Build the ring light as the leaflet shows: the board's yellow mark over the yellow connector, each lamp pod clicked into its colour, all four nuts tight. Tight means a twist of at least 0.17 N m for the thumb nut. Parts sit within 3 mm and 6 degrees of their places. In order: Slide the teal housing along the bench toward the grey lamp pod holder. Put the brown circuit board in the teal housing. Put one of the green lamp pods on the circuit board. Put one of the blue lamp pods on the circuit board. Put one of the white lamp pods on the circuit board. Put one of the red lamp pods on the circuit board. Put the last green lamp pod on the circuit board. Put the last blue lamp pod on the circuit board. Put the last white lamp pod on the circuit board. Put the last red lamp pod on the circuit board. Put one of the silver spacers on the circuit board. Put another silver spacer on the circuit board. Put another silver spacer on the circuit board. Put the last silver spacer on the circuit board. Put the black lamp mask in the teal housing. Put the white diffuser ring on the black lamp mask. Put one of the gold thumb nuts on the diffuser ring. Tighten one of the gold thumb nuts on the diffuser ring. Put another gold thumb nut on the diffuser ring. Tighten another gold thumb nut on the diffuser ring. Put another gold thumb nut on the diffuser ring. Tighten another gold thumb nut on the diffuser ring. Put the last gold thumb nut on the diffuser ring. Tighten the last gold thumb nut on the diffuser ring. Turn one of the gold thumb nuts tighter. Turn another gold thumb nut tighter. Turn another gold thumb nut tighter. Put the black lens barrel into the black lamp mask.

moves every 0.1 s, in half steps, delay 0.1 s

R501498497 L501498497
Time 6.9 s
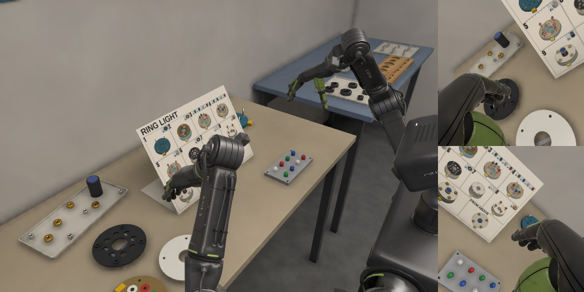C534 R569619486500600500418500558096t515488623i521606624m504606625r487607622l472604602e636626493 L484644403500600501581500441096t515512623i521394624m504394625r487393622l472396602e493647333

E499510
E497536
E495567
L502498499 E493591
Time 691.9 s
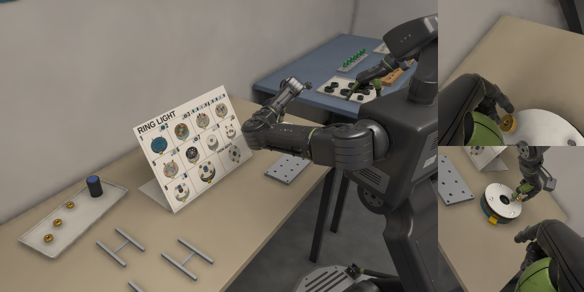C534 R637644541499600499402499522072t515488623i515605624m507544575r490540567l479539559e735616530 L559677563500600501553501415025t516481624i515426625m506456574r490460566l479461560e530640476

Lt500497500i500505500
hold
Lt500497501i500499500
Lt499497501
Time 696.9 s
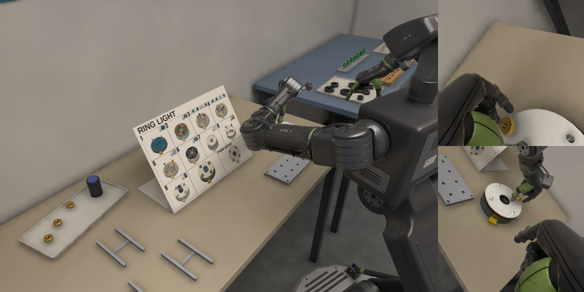C534 R637644541499600499402499522072t515488623i515605624m507544575r490540567l479539559e735616530 L559677563500600501542501409026t515482625i515425625m507456574r490460566l479461560e529640475

L499498497501530498500
L499498497501530498500
L499498497500530500500
L499498497500530500500
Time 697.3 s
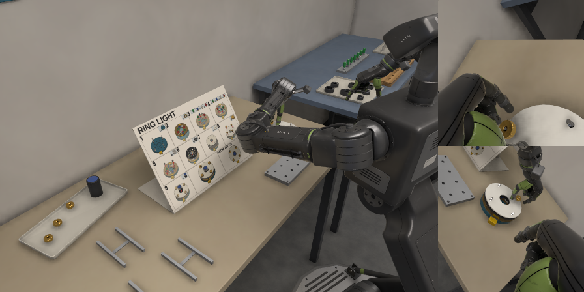C534 R637644541499600499402499522072t515488623i515605624m507544575r490540567l479539559e735616530 L559677563501600502520501402026t515482625i515425625m507456574r490460566l479461560e526640472

L499498497500530500500
L499498497500530500500
L498496499500530500500
L498496499501528498500e493492496
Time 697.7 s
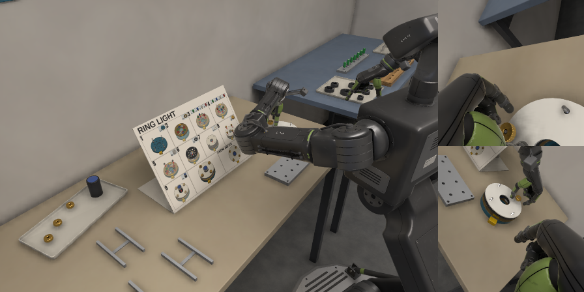C534 R637644541499600499402499522072t515488623i515605624m507544575r490540567l479539559e735616530 L560677563501600501497501400026t515482625i515425625m507456574r490460566l479461560e524640470

L499496497503518499500
hold
hold
hold
Lt500495500i500504500
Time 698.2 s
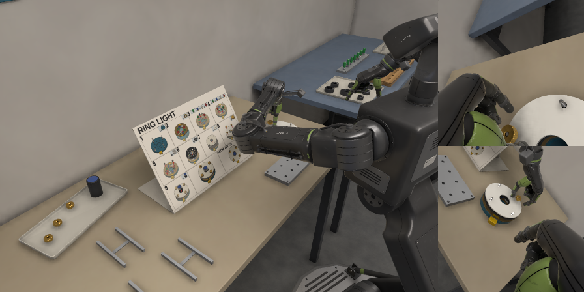C534 R637644541499600499402499522072t515488623i515605624m507544575r490540567l479539559e735616530 L560677563501600502486502401026t515482625i515425625m507456574r490460566l479461560e523639469

hold
Lt500495500i500505500
Lt500495500i500504500
Lt500495500i500504500
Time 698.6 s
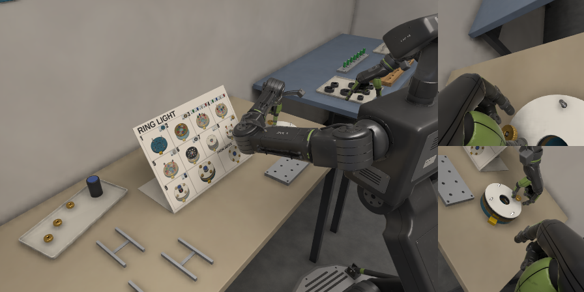C534 R637644541499600499402499522072t515488623i515605624m507544575r490540567l479539559e735616530 L560677563501600502486502401018t515476625i515430625m507456574r490460566l479461560e523639469

Lt500495500i500504500
Lt500495500i500505500
Lt500495500i500505500
Lt500495500i500505500
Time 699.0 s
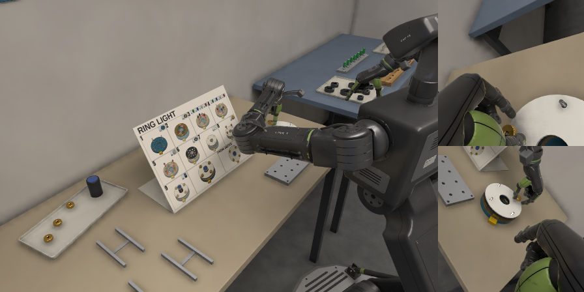C534 R637644541499600499402499522072t515488623i515605624m507544575r490540567l479539559e735616530 L560677563501600502486502401010t515470625i515435625m507456574r490460566l479461560e523639469

Lt500495500i501505500
Lt500495500i501505500
Lt500495500i501505500
Lt500495500i500505500
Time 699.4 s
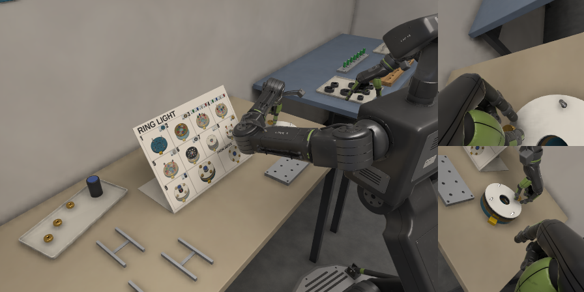C534 R637644541499600499402499522072t515488623i515605624m507544575r490540567l479539559e735616530 L560677563501600502486502401001t515464625i516441625m507456574r490460566l479461560e523639469

Lt500495500i500505500
Lt499495500i500505500
Lt500498500
Lt501488496i502511496m500500499r500500499l500500499
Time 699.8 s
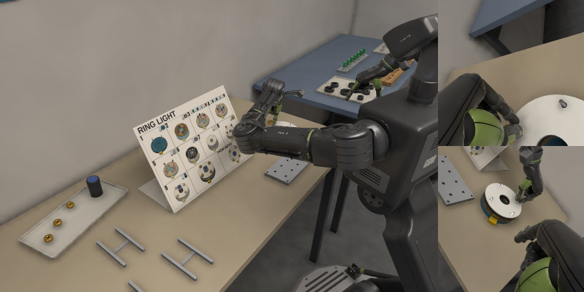C534 R637644541499600499402499522072t515488623i515605624m507544575r490540567l479539559e735616530 L560677563501600502486502401000t515459625i516446626m507456574r490460566l479461560e523639469

Lt503474488i505525488m500500497r500500497l500500497
Lt505462478i508536477
Lt506460476i509537475m500500497r500500497l501500497
Lm500500497r500500497l501500497
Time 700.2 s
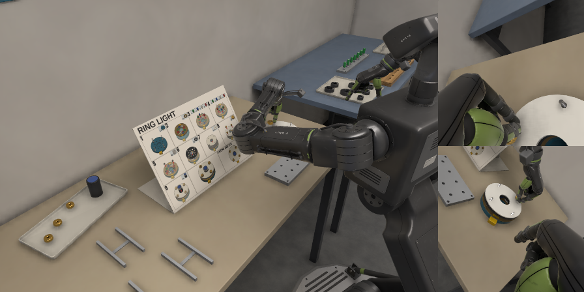C534 R637644541499600499402499522072t515488623i515605624m507544575r490540567l479539559e735616530 L560677563501600502486502401000t514456624i517448625m507456571r491460563l479461557e523639469

Lm500500497
Lm500500497r500500497l500500498
Lm500500497r499500497l500500498
Lm500500497l500500498
Lm500500497r500499498l500499498
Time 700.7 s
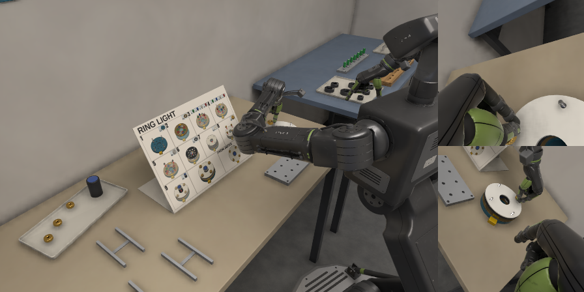C534 R637644541499600499402499522072t515488623i515605624m507544575r490540567l479539559e735616530 L560677563501600502486502401000t513456624i517449625m507456567r490460559l479461554e523639469

Lm500500497
Lm500499498r500499499l500499499
Lr499499499l500499499
Lr499499499
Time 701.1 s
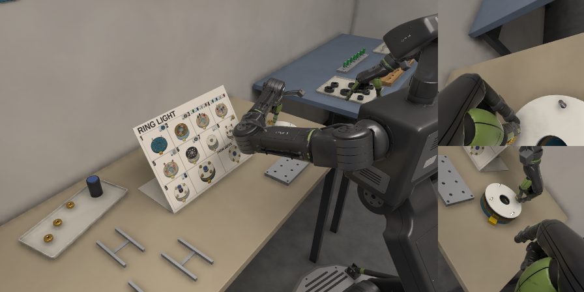C534 R637644541499600499402499522072t515488623i515605624m507544575r490540567l479539559e735616530 L560677563501600502486502401000t513456624i517449625m507455563r490459557l478459551e523639469

L499498497r500499499l500499499
Lr500498499
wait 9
L498498499500502500500
L498498499500504500500
L499498497500506500500
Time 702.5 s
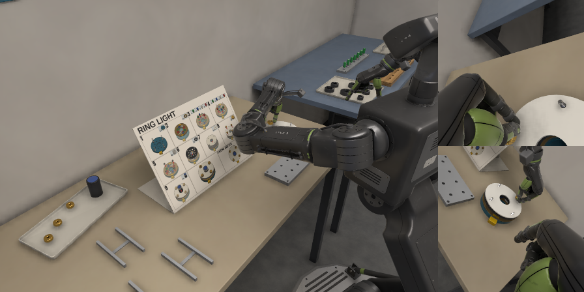C534 R637644541499600499402499522072t515488623i515605624m507544575r490540567l479539559e735616530 L560677563501600502485502401000t513456624i517449625m507455563r490457556l478458551e523639469

L499498497500508500500
L498498499500508500500
L498498499500508500500
L498498499500508500500
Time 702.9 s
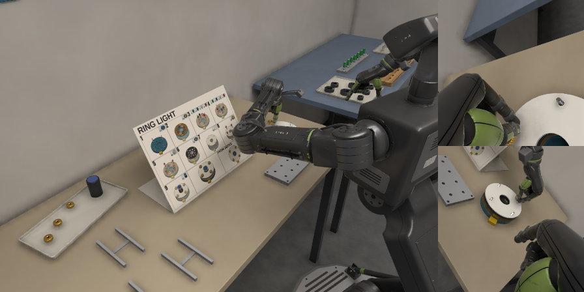C534 R637644541499600499402499522072t515488623i515605624m507544575r490540567l479539559e735616530 L560677562501600501479501402000t513456624i517449625m507455563r490457556l478458551e523639469

L498498499500508500500
L498498499500508500500
L498498499502508501500
L498498499502508501500
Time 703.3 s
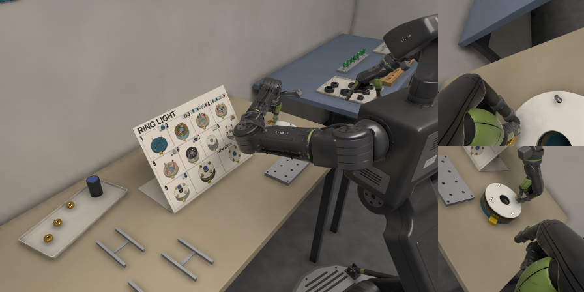C534 R637644541499600499402499522072t515488623i515605624m507544575r490540567l479539559e735616530 L560677562501600501474501404000t513456624i517449625m507455563r490457556l478458551e523639469

L497498498500508500500
L498498499500508500500
L498498499500508500500
L498498499502508501500
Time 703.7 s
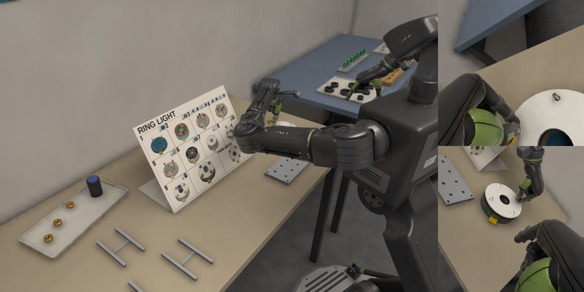C534 R637644541499600499402499522072t515488623i515605624m507544575r490540567l479539559e735616530 L560677562501600501468501405000t514456624i517449625m507455563r490457556l478458551e523639469

L498498499502508501500
L497498498501506498500
L498498499500506500500
L498498499500508500500
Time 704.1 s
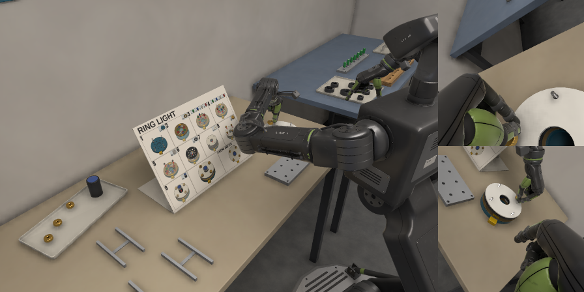C534 R637644541499600499402499522072t515488623i515605624m507544575r490540567l479539559e735616530 L560677562501600501463501407000t514456624i517449625m507455563r490457556l478458551e523639469

L498498499500508500500
L498498499502508501500
L498498499502508501500
L497498498500508500500
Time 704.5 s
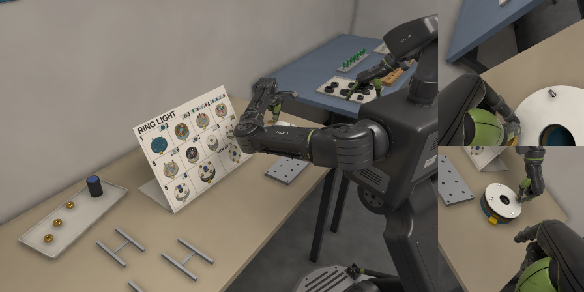C534 R637644541499600499402499522072t515488623i515605624m507544575r490540567l479539559e735616530 L560677562501600501457501410000t514456624i517449625m507455563r490457556l478458551e524639470

L497498498500508500500
L497498501500508500500
L497498501500508500500
L497498498502508501500
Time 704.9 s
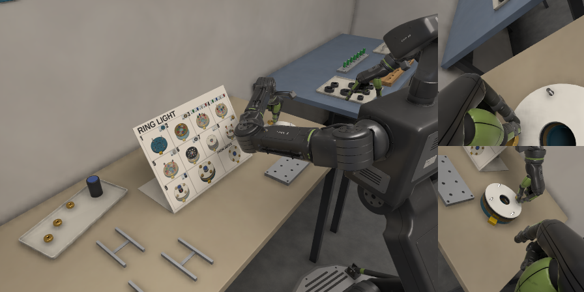C534 R637644541499600499402499522072t515488623i515605624m507544575r490540567l479539559e735616530 L560677562501600500452501412000t514456624i517449625m507455563r490457556l478458551e524639470

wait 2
Lt506462477i508536476
Lt504475487i505524486m500500502r500501502l500501501
L496498500t502502498i501498498m500501506r500501504l501502505
Lt500523501i498479500m500502510r500502508l501502507
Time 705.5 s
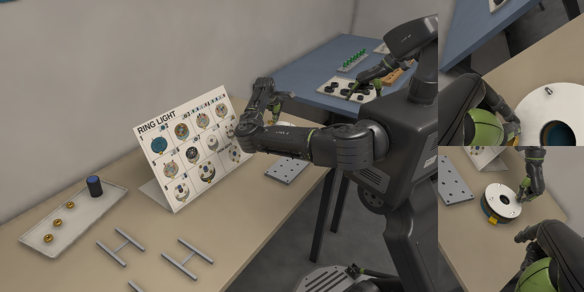C534 R637644541499600499402499522072t515488623i515605624m507544575r490540567l479539559e735616530 L560677562501600501449501414000t514456624i517448625m507455563r490457556l478459551e524639470

Lt500526501i498478500r500501505l501501506
L499498497t499524501i498482501m500500505
L500498496501502498500r500500502l500500502
Lt500503500
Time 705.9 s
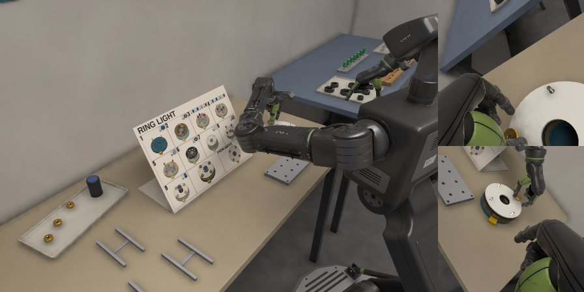C534 R637644541499600499402499522072t515488623i515605624m507544575r490540567l479539559e735616530 L559677562500600501450501414023t515479624i515427625m507457573r490459563l479461558e524639471

L501498498500500500500t500499500r500500502
L501498498l500500501
Lr500501501
Lr500501501
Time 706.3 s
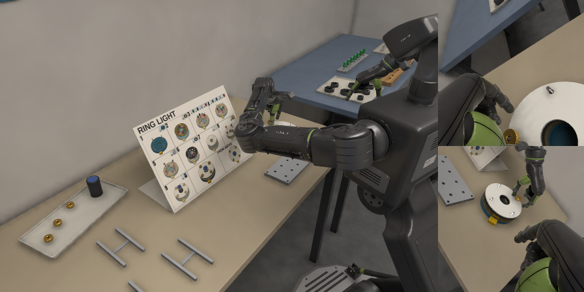C534 R637644541499600499402499522072t515488623i515605624m507544575r490540567l479539559e735616530 L560677562501600501449501414026t515482624i515425625m507456574r490459565l479461559e524639471

hold
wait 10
L499498497500486500500
L499498497500472500500
L499498497501468498500
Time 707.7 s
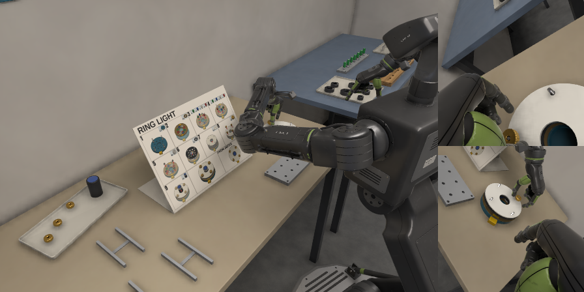C534 R637644541499600499402499522072t515488623i515605624m507544575r490540567l479539559e735616530 L560677562501600501456501410026t515481624i515425625m507456574r490460566l479461560e524639470

L499498497501468498500
L499498497500468500500
L499498497500468500500
L499498497500468500500
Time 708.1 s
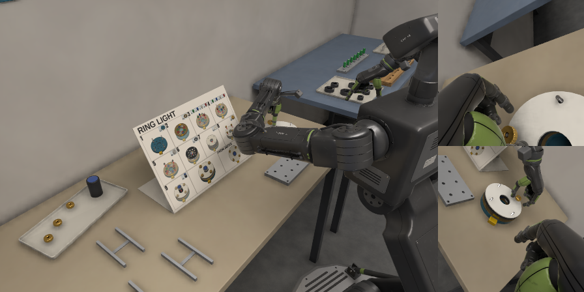C534 R637644541499600499402499522072t515488623i515605624m507544575r490540567l479539559e735616530 L560677563501600501479502402026t515481624i515425625m507456574r490460566l479461560e523640469

L499498497500468500500
L501498498500468500500
L499498497500468500500
L499498497500468500500
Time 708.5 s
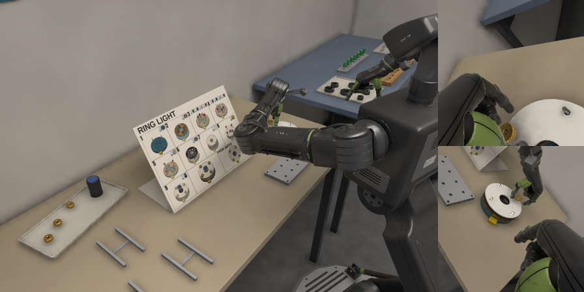C534 R637644541499600499402499522072t515488623i515605624m507544575r490540567l479539559e735616530 L560677563501600501503501400026t515481624i515425625m507456574r490460566l479461560e524640470

L499498497500470500500e507494512
L500496496500482500500
hold
hold
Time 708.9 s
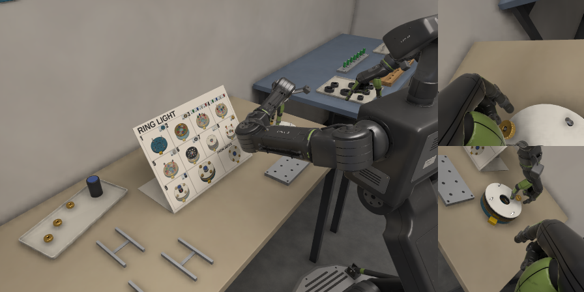C534 R637644541499600499402499522072t515488623i515605624m507544575r490540567l479539559e735617530 L560677563501600502521501402026t515481624i515425625m507456574r490460566l479461560e525640471

L498498499
hold
hold
hold
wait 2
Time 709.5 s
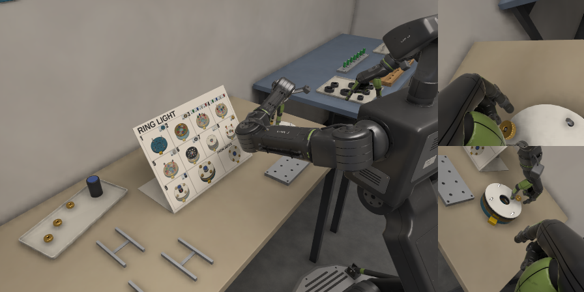C534 R637644541499600499402499522072t515488623i515605624m507544575r490540567l479539559e734617530 L559677563501600502521501402026t515481624i515425625m507456574r490460566l479461560e525640472

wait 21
L499496497t500501500i500499500
L499490497
L499480497i500499500
L499466497
L499454494
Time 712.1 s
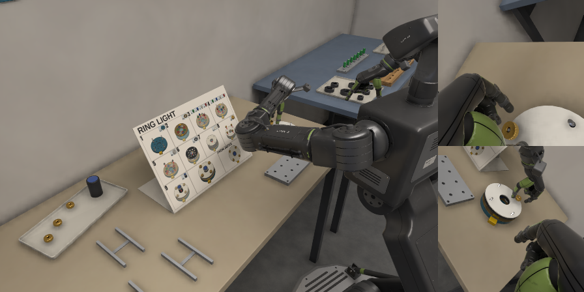C534 R637644541499600499402499522072t515488623i515605624m507544575r490540567l479539559e735617530 L559674563501600502521501402027t515482624i515424625m507456574r490460566l479461560e525639472

L496456476500502500500
L490464456500506500500
L483478434500508500500
L480488420500510500500
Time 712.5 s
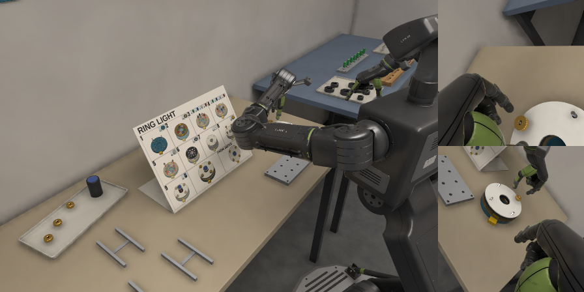C534 R637644541498600499402499522072t515488623i515605624m507544575r490540567l479539559e735617530 L558666557501600502518502402027t515482624i515424625m507456574r490460566l479461560e522635469

L480492413497510501500
L483490413497510501500
L484490411498512499500
L482490410498512499500e465490418
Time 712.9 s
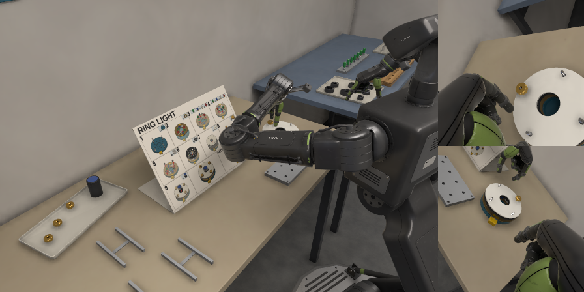C534 R637644541498600499402499522072t515488623i515605624m507544575r490540567l479539559e735617530 L554664538500600501510501401027t515482624i515424625m507456574r490460566l479461560e513636455

L480490409498510499500
L479492410498510499500
L479494410497512501500
L479492415500512500500
